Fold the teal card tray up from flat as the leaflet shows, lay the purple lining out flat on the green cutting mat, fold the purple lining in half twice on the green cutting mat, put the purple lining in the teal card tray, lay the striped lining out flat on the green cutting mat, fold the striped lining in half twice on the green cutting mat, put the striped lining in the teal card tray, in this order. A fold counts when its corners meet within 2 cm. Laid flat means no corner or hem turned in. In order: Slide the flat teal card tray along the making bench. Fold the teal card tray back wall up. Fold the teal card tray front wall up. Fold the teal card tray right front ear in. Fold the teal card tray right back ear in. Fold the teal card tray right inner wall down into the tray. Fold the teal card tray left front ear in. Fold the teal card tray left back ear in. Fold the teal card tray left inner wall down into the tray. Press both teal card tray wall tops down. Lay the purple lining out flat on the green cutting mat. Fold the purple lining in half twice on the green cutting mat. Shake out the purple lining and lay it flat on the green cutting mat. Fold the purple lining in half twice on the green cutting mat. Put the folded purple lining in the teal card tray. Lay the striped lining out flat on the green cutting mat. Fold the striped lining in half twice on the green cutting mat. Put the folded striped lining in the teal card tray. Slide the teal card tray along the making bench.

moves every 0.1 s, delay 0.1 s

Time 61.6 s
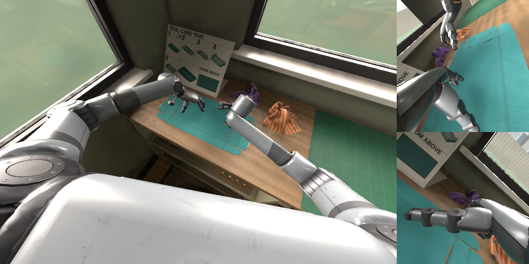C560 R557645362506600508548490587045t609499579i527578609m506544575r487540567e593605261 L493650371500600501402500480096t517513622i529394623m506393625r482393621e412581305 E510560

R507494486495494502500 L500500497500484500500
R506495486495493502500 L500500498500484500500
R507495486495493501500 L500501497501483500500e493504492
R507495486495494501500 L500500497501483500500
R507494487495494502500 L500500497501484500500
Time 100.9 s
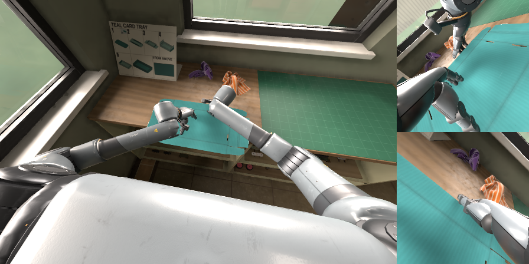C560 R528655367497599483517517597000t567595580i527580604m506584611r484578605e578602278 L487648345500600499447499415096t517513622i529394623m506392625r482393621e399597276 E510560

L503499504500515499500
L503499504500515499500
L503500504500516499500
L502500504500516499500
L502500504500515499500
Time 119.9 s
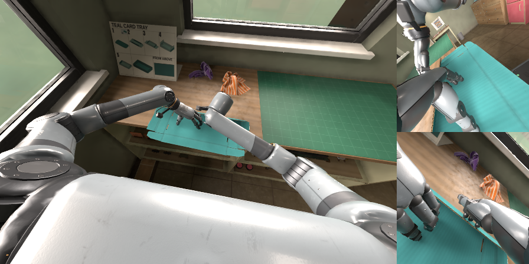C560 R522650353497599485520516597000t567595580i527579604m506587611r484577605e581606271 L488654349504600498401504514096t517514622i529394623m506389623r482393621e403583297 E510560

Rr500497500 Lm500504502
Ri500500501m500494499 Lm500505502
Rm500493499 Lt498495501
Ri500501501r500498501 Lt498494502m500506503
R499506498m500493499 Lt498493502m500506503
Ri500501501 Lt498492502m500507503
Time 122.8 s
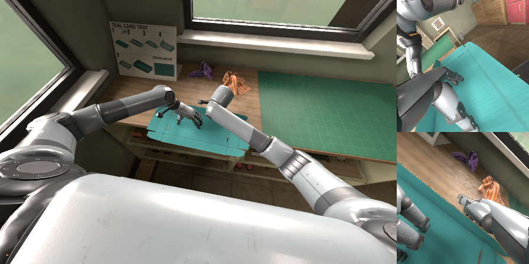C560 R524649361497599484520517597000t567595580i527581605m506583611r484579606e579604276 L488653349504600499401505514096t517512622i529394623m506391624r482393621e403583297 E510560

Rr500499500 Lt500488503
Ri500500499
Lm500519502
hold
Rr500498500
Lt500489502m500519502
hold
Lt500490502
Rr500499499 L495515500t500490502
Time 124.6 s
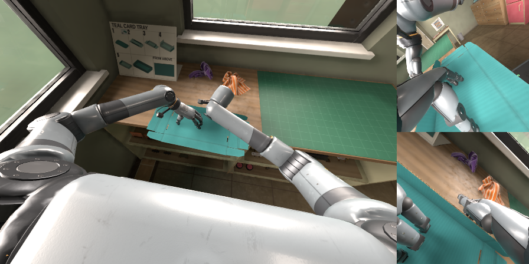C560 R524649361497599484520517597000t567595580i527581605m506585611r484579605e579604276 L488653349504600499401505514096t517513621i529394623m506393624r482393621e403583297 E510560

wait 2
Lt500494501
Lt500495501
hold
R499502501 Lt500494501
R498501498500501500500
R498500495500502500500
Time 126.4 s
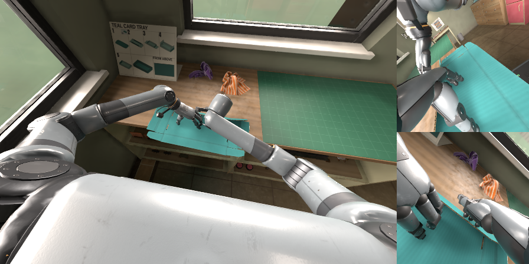C560 R522650351497599485521515597000t567595580i527581604m506589611r484580605e581607270 L488653349504600498401505515096t517513621i529394623m506393625r482393621e403583297 E510560

R498510493m500492500
R497511494r501494499 L495515500
Rm500491500
R498510494m500490500 Lm500518502
Rm500489500 Lt501495501
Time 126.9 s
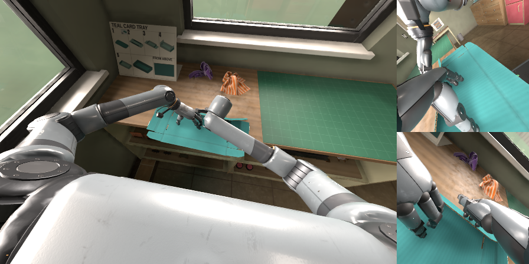C560 R522650350497599486521514597000t567595580i527581604m506589610r484579605e581607270 L488653349504600498401505515096t517513621i529394623m506393625r482393621e403583297 E510560

Ri500500501
Rm500488500
Rm500487500r500495500
hold
Rm500486500
Rr500497501
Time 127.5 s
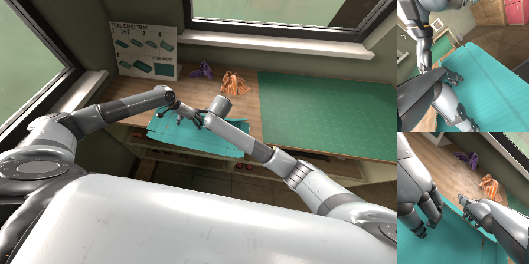C560 R522650350497599486521514597000t567595580i527581605m506587611r484577605e582607269 L488653349504600498401505515096t517513621i529394623m506394624r482393621e403583297 E510560

Rm500487499 Lm500516503
Rm500487499r500499501 Lm500515503
Rr500500501
Rm500486499
Rr500501501 Lt500495501m500514503
Rr500502501
R497510495496500501500m500486498
R497511495495501502500m500485498r500502500 Lm500513503
R498510497494501502500r500502500
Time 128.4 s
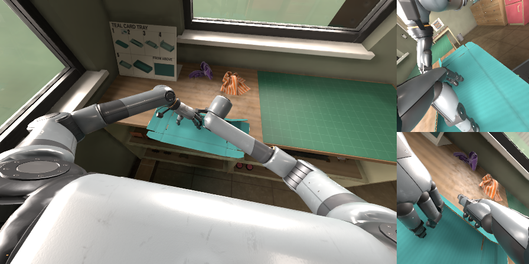C560 R522650350497599486521514597000t567595580i527581605m506586611r484578606e581607270 L488653349505600498401505515096t517512621i529394623m506394625r482393621e403583297 E510560

R499508500
R500506505
R501505509 Lm500512502
R501503511
R502502513m500493500
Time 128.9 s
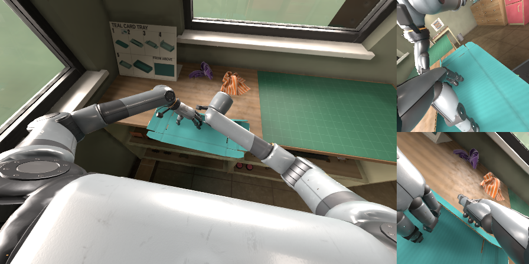C560 R522650353496598482522518596000t567595580i527581605m506578610r484579606e580606272 L488653349505600498401505515096t517512621i529394623m506394625r482393621e403583297 E510560

R502503515m500499501
R502505515m500502502
R502505514m500505502 Lm500511503
R502499514m500505502
R503491514m500505501
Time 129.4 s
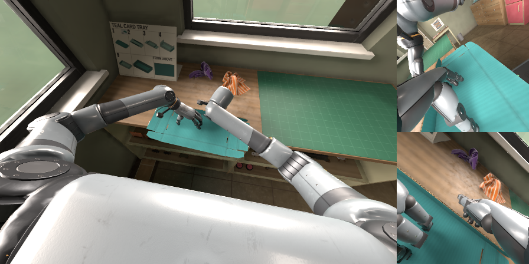C560 R524650360496598481522519596000t567595580i527581605m506576610r484579606e578604276 L488653349504600498401505515096t517512621i529394623m506394625r482393621e403583297 E510560

R504485510m500506500
R505485505m500506500 Lm500511502
R503491503
Rm500502500
R500501503499500500500
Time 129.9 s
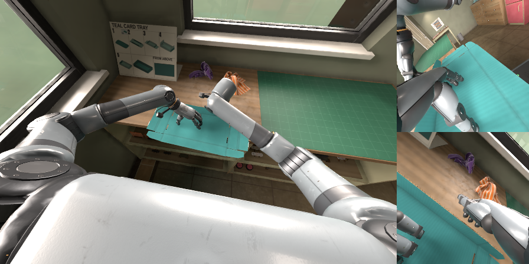C560 R525644363496598481522519596000t567595580i527581605m506584611r484579606e578602278 L488653349504600498401504515096t517511621i529394623m506394625r482393621e403583297 E510560

hold
Lm500510502
Lt501496501
hold
R500503503
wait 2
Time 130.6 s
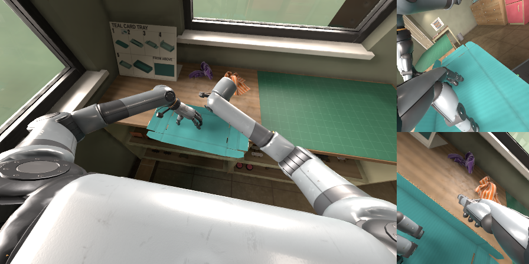C560 R525644363495598481522520596000t567595580i527581605m506584611r484579606e578602279 L488653349504600498401504515096t517511621i529394623m506394624r482393621e403583297 E510560

hold
Lm500509503
hold
hold
hold
Lm500509502
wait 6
Lm500508502
hold
hold
Lt502496501
hold
hold
R504498495502500499500e509500495
R508493487504500499500
R509491481506500499500
R509492478508500498500 Lm500508503
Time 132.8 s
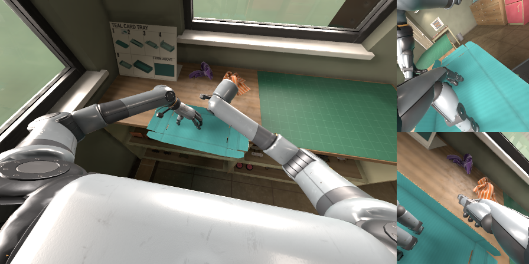C560 R527641359496599486522515596000t567595580i527581605m506584611r484579606e584603273 L488654349504600498401504515096t517511622i529394623m506393624r482393621e403583297 E510560

R506493474511500497500
R502495470512500497500
R497499467511500497500
R493504466511501497500e510508474
R488508464511501497500
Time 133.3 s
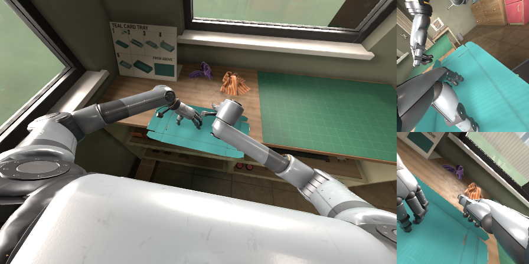C560 R529638344501600505522495597000t567595580i527581605m506584611r484579606e591607261 L488653349504600499401504515096t517511622i529394623m506393625r482393621e403583298 E510560

R485510464511500497500 Lm500507502
R484512464510500497500
R484512466510500497500e499507481
R484511470510500498500
R486511475508500498500
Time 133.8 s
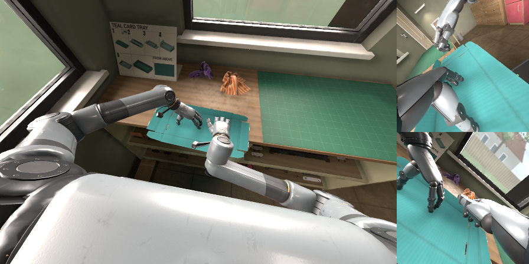C560 R521642323507596529522471593000t567595580i527581605m506584611r484579606e593612246 L488653349504600499401504515096t517511622i529394623m506393625r482393621e403583298 E510560

R488510479506500498500
R490508483504500499500
R495505491
hold
hold
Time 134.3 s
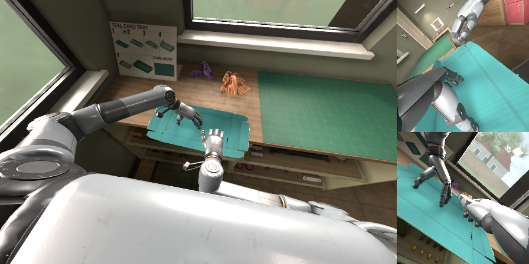C560 R516645313509592537522462590000t567595580i527581605m506584611r484579606e591614242 L488653349504600499401504515096t517511622i529394623m506393625r482393621e403583298 E510560

R500502503
hold
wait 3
Rt508487508i500504508m500494498r500498499
Rt510458527i501513517m500481492r501488496
Rt490427541i501521517m500469480r502470485
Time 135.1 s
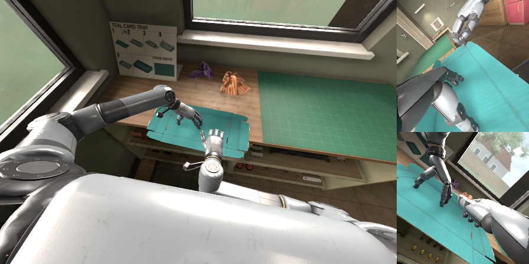C560 R516645313509593537522462590000t571589584i527584610m506581610r484578605e591614241 L488653349504600499401504515096t517511622i529394623m506393625r482393621e403583297 E510560

Rt450411536i501517510m500468470r502466468 Lt501497501
Rt446432519i500507503m500479474r502475469
Rt461461502i500501500 Lm500506502
Rt482483496i500502499m500497493r500498493 Lt501496501
Rt491492497r500499495
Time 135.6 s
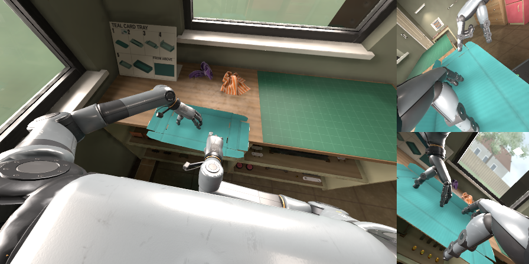C560 R516645313509593537522462590064t524493624i529603624m506545577r487541571e591614241 L488653349504600498401504515096t517511622i529394623m506393625r482393621e403583297 E510560

hold
hold
hold
R498502502t499512502i499490502
R497503502t499517501i498484502
R495504502t500518496i499484498e497500504
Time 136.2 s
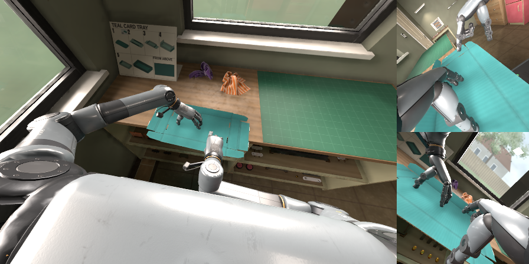C560 R516645313508593537522462590063t517493623i528600625m506544575r487540567e590615241 L488653349504600499401504515096t517511622i529394623m506393625r482393621e403583297 E510560

R494505502t500514490i499488493
R494505503t500512485i499489486
R494505502t500508493i499493494
R493505502t501507500i500492498m500499498r500500498
R493506502t500501498i500499496m500499500r500499500
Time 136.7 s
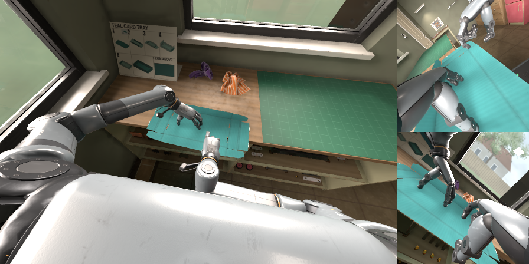C560 R513647313509593537522462590031t517514611i527580615m506544575r487540567e588616243 L488653349504600498401504515096t517510622i529394623m506393625r482393621e403583297 E510560

R493505502t500502499i500498498m500500499r500500499
R493505502t501508497i500492497m500500498r500500498
R494505502t500498499i500501499m500500501r500500501
R494504502500500500500t500502500i500497498m500500499r500500499
R495504502t499496498i500504497m500500502r500500502
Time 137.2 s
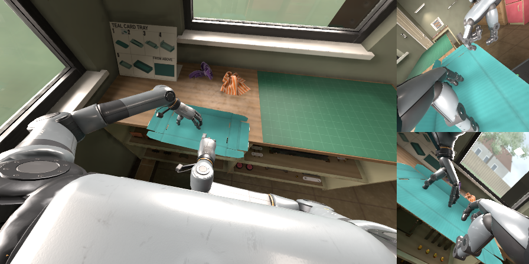C560 R509649313509593537522462590021t518520610i526573612m506544573r487540565e585617243 L488653349504600499401504515096t517510622i529394623m506393625r482393621e403583297 E510560

R496504502t500497498i500502498
R498503502 Lt502497501
hold
hold
hold
hold
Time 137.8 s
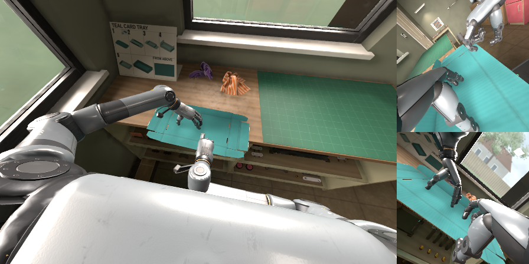C560 R507650312509592537522462590028t517515608i527577609m506544575r487540567e583618243 L488653349504600499401504515096t517511622i529394623m506393625r482393621e403583297 E510560

hold
R500500503
Lm500505502
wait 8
Lt501498500
hold
hold
Lt502497501
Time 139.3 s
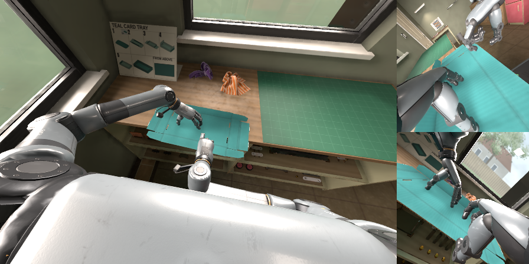C560 R507650312509592537522462590028t517515608i527577609m506544575r487540567e583618243 L488653349504600499401504515096t517511622i529394623m506393624r482393621e403583298 E510560

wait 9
Lt501497500
hold
Lt501498500
hold
hold
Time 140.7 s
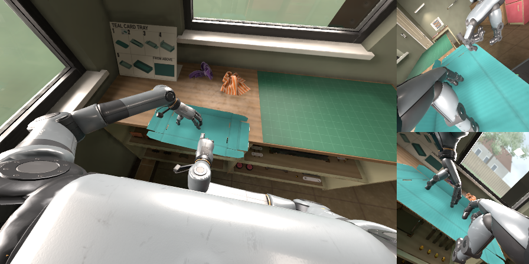C560 R507650312509592537522462590028t517515608i527577609m506544575r487540567e583618243 L488653349504600499401504515096t517511621i529394623m506393624r482393621e403583297 E510560

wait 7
Lm500506502
hold
hold
hold
L496517501
L496518501
hold
L496519500
hold
hold
hold
hold
hold
R499504503500500500500
R499507504501500499500 Lm500506503
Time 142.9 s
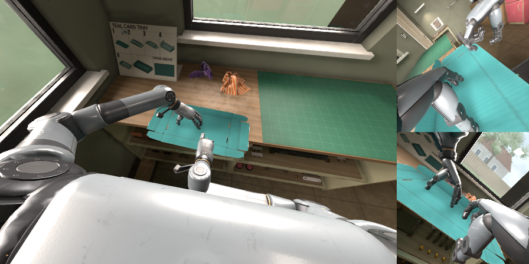C560 R507650313509592537522462590028t517515608i527577609m506544575r487540567e583618244 L488654349504600499401504515096t517511621i529394623m506393624r482393621e403583298 E510560

R499510505503500499500
R500511505504500499500
R499513505505500499500
R499514506505500499500
R500513507505500498500e499500506
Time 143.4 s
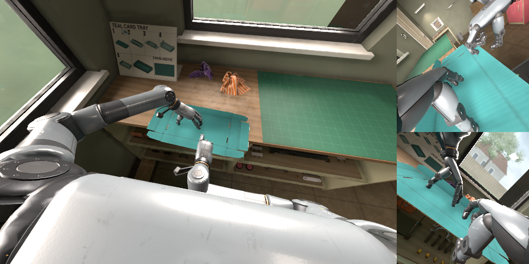C560 R507655314510590543521456587028t517515608i527577609m506544575r487540567e582618244 L488653349504600499401504515096t517511621i529394623m506393625r482393621e403583298 E510560

R500511509504500498500
R501509511502500499500
R502507513
R502504513
R501503513500500501500
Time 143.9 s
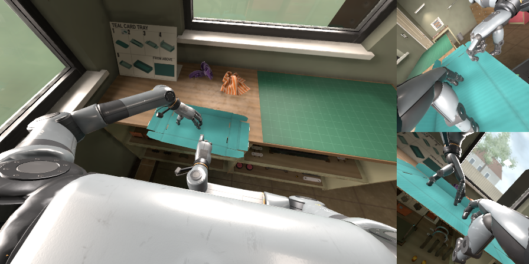C560 R507659318513586549520449584028t517515608i527577609m506544575r487540567e581618246 L488653349504600499401504515096t517511621i529394623m506393625r482393621e403583298 E510560

R501502512 Lm500506502
R501502509
R501500506
R500498503
R500496502
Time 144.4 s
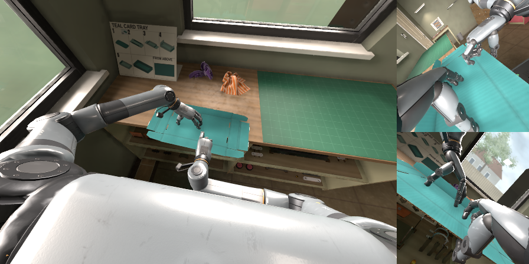C560 R508659322512586549521449584028t517515608i527577609m506544575r487540567e581617248 L488653349504600499401504515096t517511621i529394623m506393624r482393621e403583298 E510560

R500496502
R500495502
R499494502
R499493503
R499492503t499501499
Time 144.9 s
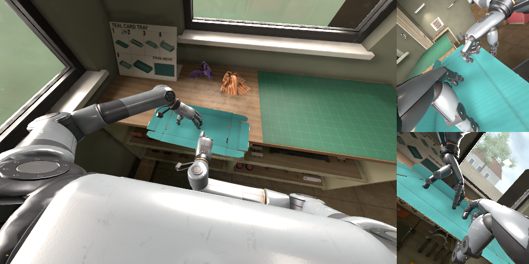C560 R508656321512586549521449584029t518514609i527577609m506544575r487540567e581617247 L488653349504600499401504515096t517511621i529394623m506393624r482393621e403583298 E510560

R500491504t499502499
R500491504
R500490505499500500500t500504497 L496519500
R500490505 L496519500
Rt500505496e502498504
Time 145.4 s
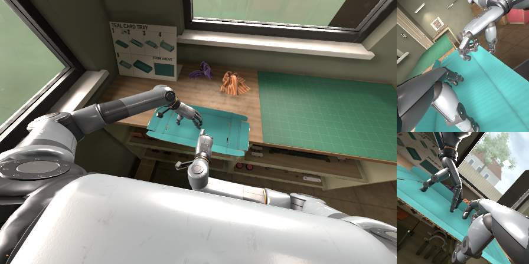C560 R508653322512586550520449583031t517512610i527577609m506544575r487540567e582617248 L488653349504600499401504515096t518511621i529394623m506393624r482393621e403583297 E510560

R499496503
Rt500505495
Rt501505495
hold
Rt501503495
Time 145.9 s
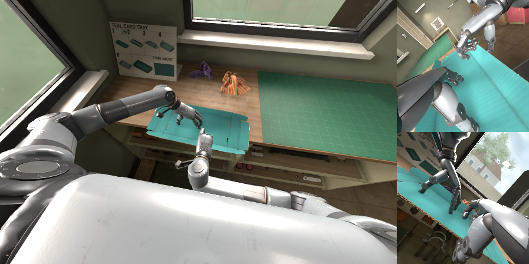C560 R508652322512586550520448583028t517515609i527577609m506544575r487540567e582617249 L488653350504600499401504515096t518511621i529394623m506393624r482393621e403583297 E510560

hold
hold
hold
Rt501501496 Lt500497501
hold
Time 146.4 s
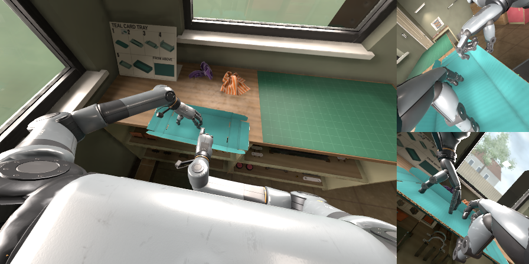C560 R508652322512586550520448583027t517517608i527577609m506544575r487540567e582617249 L488653349504600499401504515096t518511622i529394623m506393624r482393621e403583297 E510560

Rt501500496
Lm500505503
Rt501499496
hold
Rt501499497 Lt499497500
hold
Rt500498497
hold
R500498503
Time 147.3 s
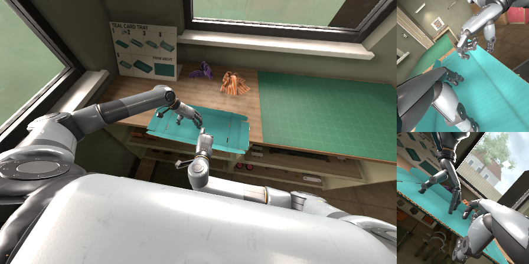C560 R508652322512586550520448583027t517516607i527577609m506544575r487540567e582617249 L488653350504600499401504514096t517510621i529394623m506393625r482393621e403583297 E510560

R500496504 Lm500506502
R501494506t501499497
R502492507
R503492508t500499497
R503492509 Lm500506502
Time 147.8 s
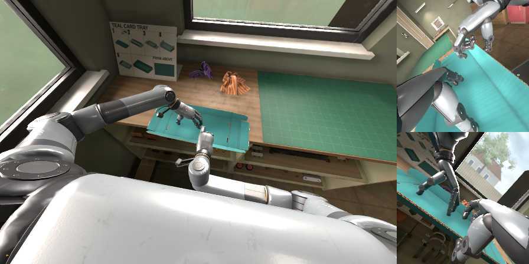C560 R509649324512586550520449583029t518514608i527577609m506544575r487540567e583616249 L488653350504600499401504514096t518510621i529394623m506392625r482393621e403583297 E510560

R503493510
R504493510t499501497
R504494511 Lm500507502
R505496512
R505498512 Lm500508502
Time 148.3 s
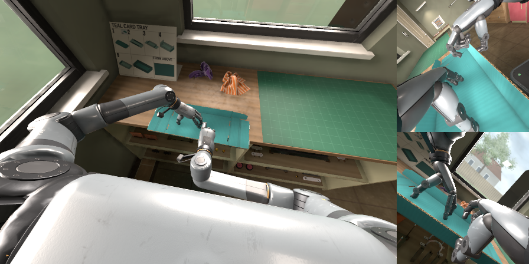C560 R510647327512586550520449584030t518514608i527577609m506544575r487540567e583616250 L488653350504600499401504513096t518510621i529394623m506392624r482393621e403583298 E510560

R505499513t499502497
R505500514
R505502514 L495520496m500509502
R505504514t498503497 Lt498498500
R505505514e503496507
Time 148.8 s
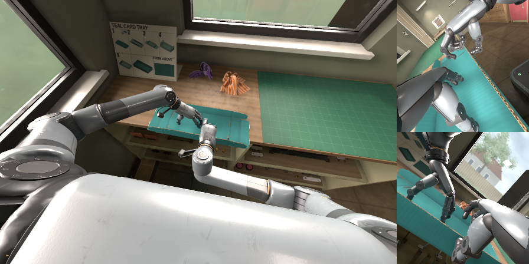C560 R511646332512586550520449584029t518515608i527577609m506544575r487540567e584615252 L488653351503600500401503512096t518510621i529394623m506391624r482393621e403583298 E510560

R505506513t498502497 Lm500510503
R505507512 Lt498498501
R505507512
R504508511t499499498 Lm500511503
R504509510
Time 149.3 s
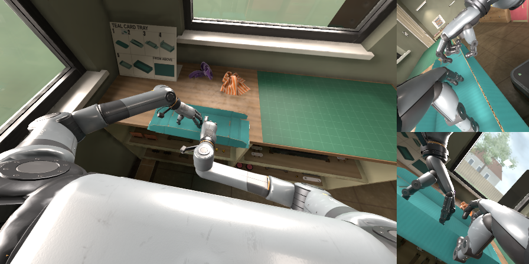C560 R512647336511586550520449584026t517518607i527577609m506544575r487540567e584614255 L488653351503600500401503512096t517510622i529394623m506392624r482393621e403583298 E510560

R503509509t499498499
R503508507t499497499
hold
Rt500497499
Rt500497499 Lm500511502
Rt500497499 Lt498498500
Rt500497499 Lm500511503
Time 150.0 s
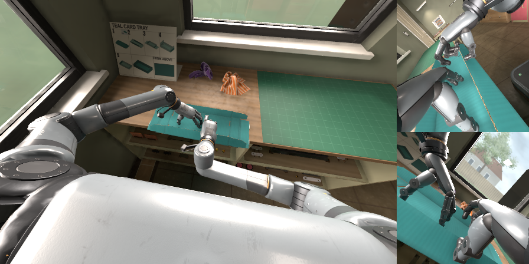C560 R513647338511586550521449584028t517516607i527577609m506544575r487540567e584614255 L488653350504600500401504512096t517510622i529394623m506392624r482393621e403583298 E510560

Rt500497499 Lm500511503
hold
hold
Lm500512503
Rt501497499
hold
hold
hold
Rt500497499 Lm500513503
hold
hold
hold
Rt500497499
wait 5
R502510504 Lm500514503
R502511505
R502512505t500497500
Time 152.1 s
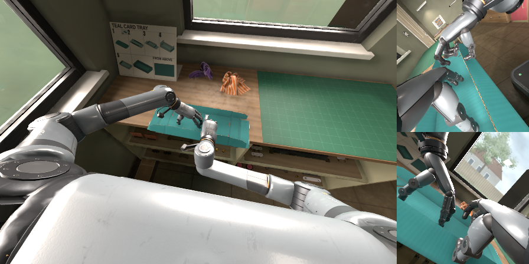C560 R513647338511586550521449584028t517515608i527577609m506544575r487540567e584614256 L488653351504600500401504512096t517510622i529394623m506392624r482393621e403583298 E510560

R503512505
Rt501497500
L494521497
R502509502
R502507500
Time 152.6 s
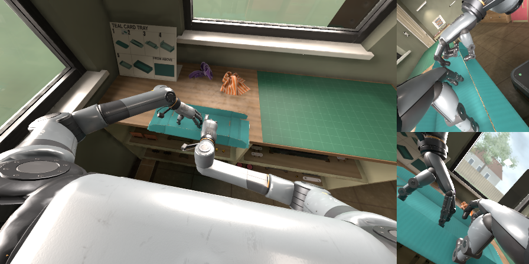C560 R513647339511586550521449584029t517515608i527577609m506544575r487540567e584614256 L488654351504600500401504512096t517510622i529394623m506392624r482393621e403584298 E510560

R501505498
R500503495
R499503492
R498503490
R498503489t500499499 Lt497497501m500514503
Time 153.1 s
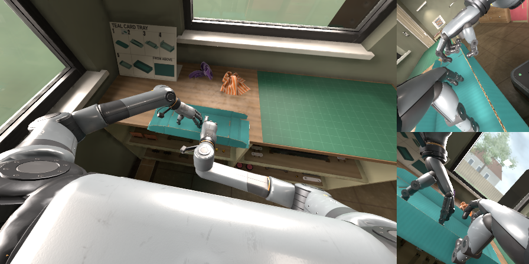C560 R512646334511586550521449584030t518513608i527577609m506544575r487540567e584614254 L488653351504600500401504512096t518510622i529394623m506393624r482393621e403583298 E510560

R497504488t500500499
R496506488e500501496
R495505489 Lt497497500
R496503489t499501500
R497501488
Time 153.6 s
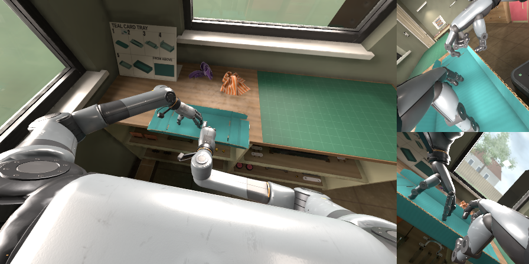C560 R510646327512586549520449584029t518514608i527577609m506544575r487540567e584615251 L488654350504600499401504512096t518511622i529394623m506393625r482393621e403583297 E510560

R499500493
Lm500514502
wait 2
R499502503
hold
R498502503 Lm500514503
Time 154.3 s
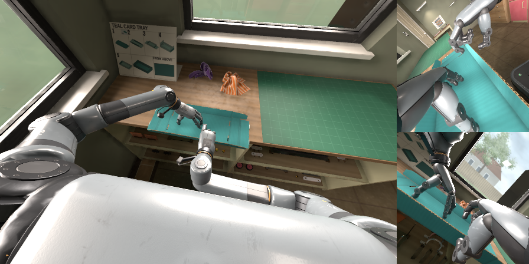C560 R510646324512586549520449584029t517515608i527577609m506544575r487540567e584616249 L488654350504600499401504512096t518511621i529394623m506393624r482393621e403583298 E510560

hold
R499502503
Lt496497501
hold
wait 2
Lm500513503
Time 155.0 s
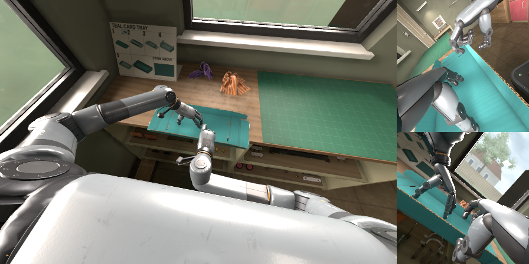C560 R510646324512586549520449584029t517515608i527577609m506544575r487540567e583616249 L488654350504600499401504512096t517511622i529394623m506393624r482393621e403584298 E510560

R501500503t500496505i500505505
R507497503499499500500t500491511i501510512
R512494502498499500500t500487514i501515514 Lt496496500
R516492502497498500500t500483510i501513510 Lt496497500
R518491502496498501500t500484504i501513504e521490497
R521491503496498501500t501487500i501509501 Lm500513503
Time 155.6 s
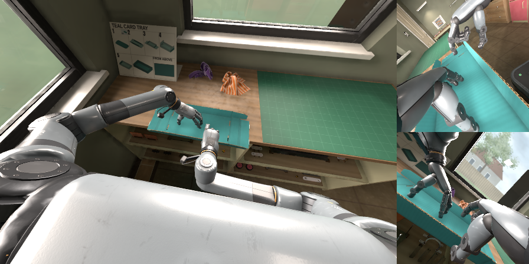C560 R514643323511587547519451585051t517501622i528593624m506544575r487540567e589614248 L488654350504600499401504512096t517510622i529394623m506393624r482393621e403583298 E510560

R523492503496497501500i501508499
R525493501496497500500t500496499
R527495500497498500500
R528498500e525483488
R528500499t500499500
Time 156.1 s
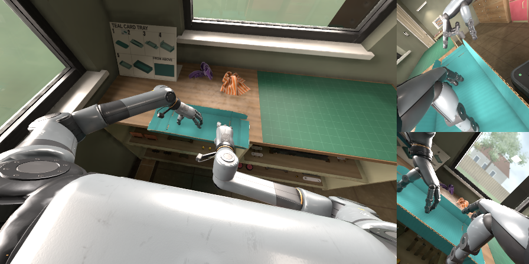C560 R528638323508590542515457589069t517488622i529605624m506544575r487540567e602606243 L488654350504600499401504512096t517511622i529394623m506393624r482393621e403583298 E510560

R528502500
R528504500e521480487
R526505500
R525504500
R523504500
